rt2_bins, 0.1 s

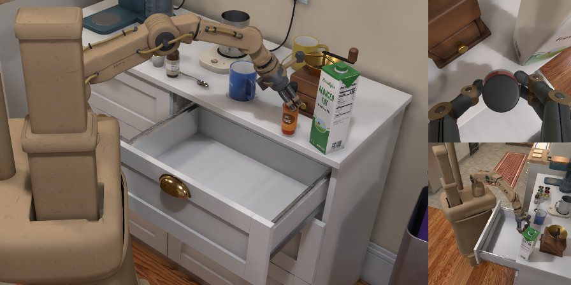R 166 -542 905, 11 -57 -81, -98 -20 0, 32, tips 0 -23 122, 10 22 123, -10 25 123. Camera -1171 -133 1738, 81 -13 -58, -12 -99 5

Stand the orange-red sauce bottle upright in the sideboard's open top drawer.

0 126 130 138 128 128 128 214 128 128 128 128 128 128 128 128 128
